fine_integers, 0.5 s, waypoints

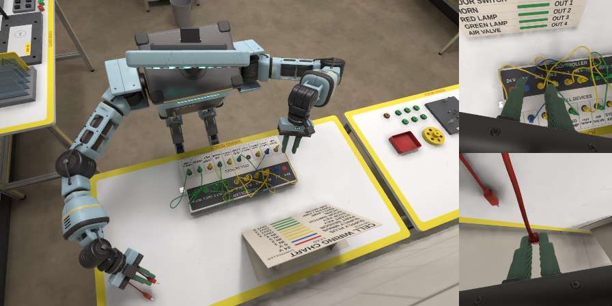R 726 -330 94, 54 55 -64, -73 68 -2, 12. L 474 266 282, 40 -15 -90, -35 -94 0, 28. Base. Camera 795 -128 1056, -42 20 -88, 31 95 7
72630,-33009,9438,-9194,21028,4117,1178,47366,26597,28211,29446,-5239,6616,2779,0,0,0

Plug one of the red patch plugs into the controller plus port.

68111,-27189,19044,-16194,21723,3624,0,47360,26600,28213,29447,-5238,6617,2779,2,0,-1
